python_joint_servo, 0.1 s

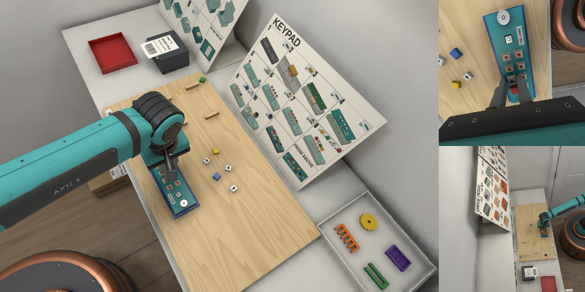R joints -13 0 105 0 75 -75, 634 131 66, 0 0 -100, -100 3 0, 22. Camera 549 -165 721, 31 37 -87, 84 -54 7
arm.servo_j([-0.226, -0.006, 1.829, -0.004, 1.312, -1.309])
arm.gripper.move(0.022)

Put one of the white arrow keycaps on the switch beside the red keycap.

arm.servo_j([-0.226, -0.007, 1.826, -0.004, 1.316, -1.309])
arm.gripper.move(0.032)
